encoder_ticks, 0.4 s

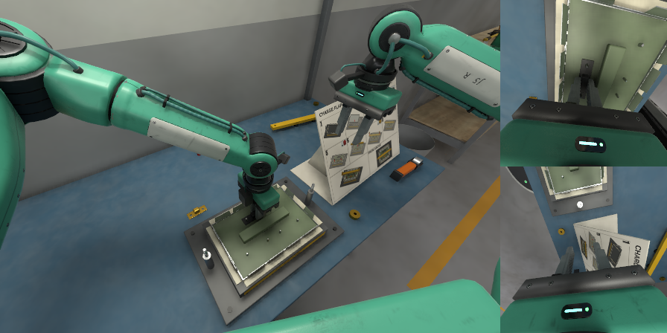R joints 98 63 -74 116 -76 108 -58, 483 -321 1111, 0 0 -100, 92 40 0, 39. L joints 111 2 -115 108 105 -62 31, 425 -86 922, 0 0 -100, -92 -40 0, 13. Torso joints 605. Base. Head -10 45. Camera 135 -17 1398, 69 -12 -71, -17 -98 0
3164,2763,1202,3368,1180,3282,1389,39,3314,2067,741,3275,3243,1348,2403,13,605,0,0,2048,1934,2560

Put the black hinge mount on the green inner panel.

3164,2763,1202,3368,1181,3282,1390,39,3316,2067,740,3278,3239,1350,2408,28,605,0,0,2048,1934,2560
